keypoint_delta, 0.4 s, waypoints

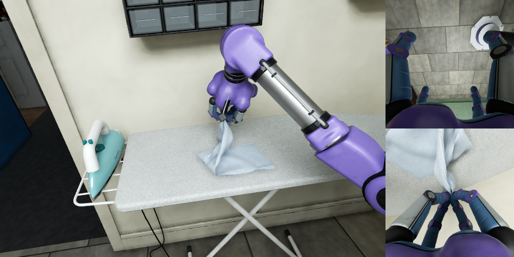R 85 350 636, -5 89 46, -41 -44 80, 0, tips 0 -9 178, 13 4 177, 1 10 180, -8 1 180. L -191 276 -96, 0 100 0, 65 0 76, 195, tips 0 110 179, 110 0 179, 0 -110 179, -110 0 179. Camera 1357, -4 52 85, 100 7 0

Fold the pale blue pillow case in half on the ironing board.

R483491517498497504492498501t500530477i459496466m499454459r547499458 L500500500500500500500500500
